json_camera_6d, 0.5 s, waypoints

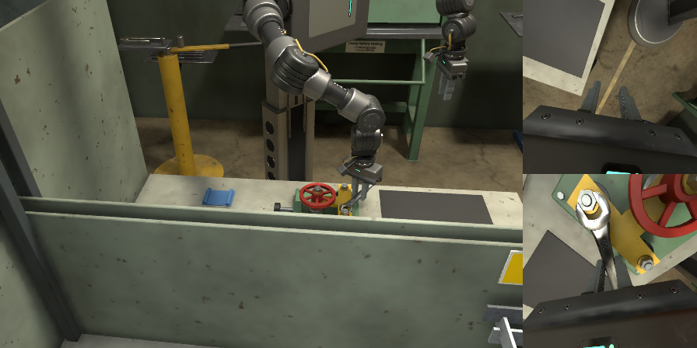R 301 63 1412, 4 80 60, -77 -36 53, 19. L 580 -255 1450, 4 80 60, -6 -60 80, 33. Camera 1019, -4 -80 -60
{"right": {"position": [0.301, 0.063, 1.412], "rotation": [-0.642, 0.482, -0.597, -0.766, -0.359, 0.534], "gripper": 0.019}, "left": {"position": [0.580, -0.255, 1.450], "rotation": [-0.998, 0.066, -0.020, -0.056, -0.598, 0.800], "gripper": 0.033}}

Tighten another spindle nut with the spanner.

{"right": {"position": [0.297, 0.067, 1.409], "rotation": [-0.618, 0.493, -0.613, -0.785, -0.344, 0.515], "gripper": 0.000}, "left": {"position": [0.580, -0.256, 1.450], "rotation": [-0.998, 0.066, -0.020, -0.055, -0.597, 0.800], "gripper": 0.033}}
